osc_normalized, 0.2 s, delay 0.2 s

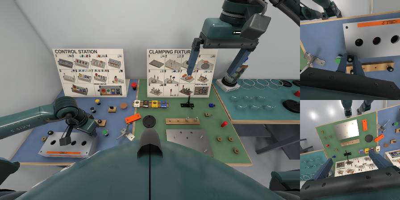R 377 -176 1241, 0 0 -100, 0 100 0, 110. L 320 275 926, 0 0 -100, 34 94 0, 18. Base. Head 0 50. Camera 106 0 1430, 64 0 -77, 0 -100 0

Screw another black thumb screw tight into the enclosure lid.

[0.000, 0.000, 0.000, 0.000, 0.000, 0.000, -1.00, 0.000, -0.001, 0.006, 0.000, 0.000, 0.000, 1.00, 0.000, 0.000, 0.000, 0.000, 0.000]
